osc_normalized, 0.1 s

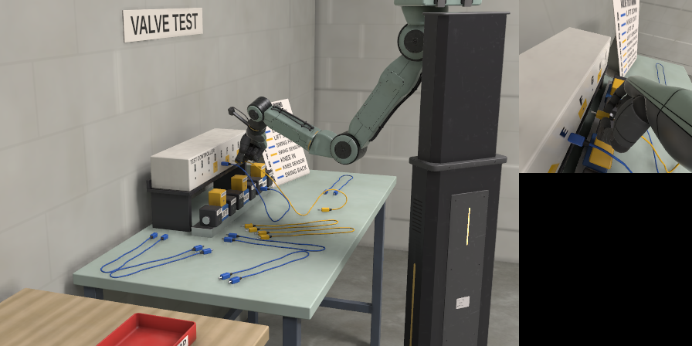R 653 356 166, 18 41 -89, 70 -69 -17, 1, tips 21 41 129, 24 69 132, 8 54 75, -13 52 67. Base. Camera -1643 1250 748, 89 -38 -24, -39 -92 -1

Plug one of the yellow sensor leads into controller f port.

[0.020, 0.022, 0.002, 0.000, 0.000, -0.014, 1.00, 0.000, 0.000, 0.000, 0.000, 0.000, 0.000, 0.000, 0.000, 0.000, 0.000, 0.000, 0.000, 0.000, 0.000, 0.000]
